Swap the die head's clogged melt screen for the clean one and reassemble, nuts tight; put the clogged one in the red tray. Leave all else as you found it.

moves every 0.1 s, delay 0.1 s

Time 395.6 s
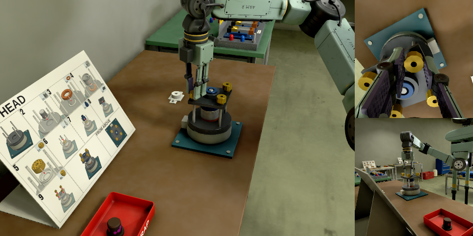C534 R512617462500600500438500579026e600569478

hold
hold
R500499499500501500514
R500499499500499500510
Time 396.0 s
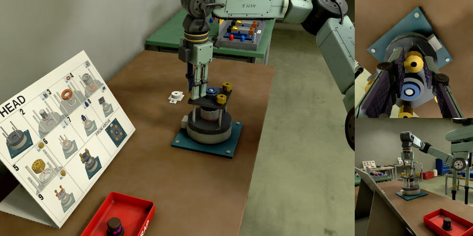C534 R512617462500600500446500584026e600568478

R500500500500479500500
R500500501500457500500
R500501500500447499500e493522508
R500500500500446499500
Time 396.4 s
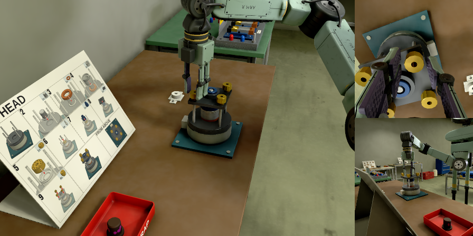C534 R512616461500600500417500556037e600571479

R500501500500444500500
R500500500500444500500
R500500500500445500500e498505502
R500500500500445500500
